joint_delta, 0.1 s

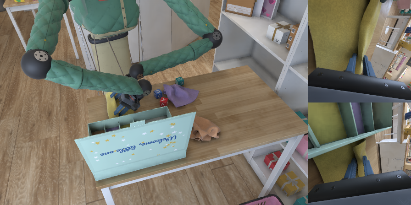R joints 79 25 -122 107 -105 105 100, 564 -170 31, -12 -72 -68, -11 -67 73, 20. L joints 47 32 -94 120 53 -40 78, 422 -147 33, -11 -72 -68, -10 -68 73, 20. Torso joints 836. Base. Camera 1492 -335 962, -67 28 -68, 42 91 -4

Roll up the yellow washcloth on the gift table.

R499501509503497487500500 L506506499508496478507500 B500500500
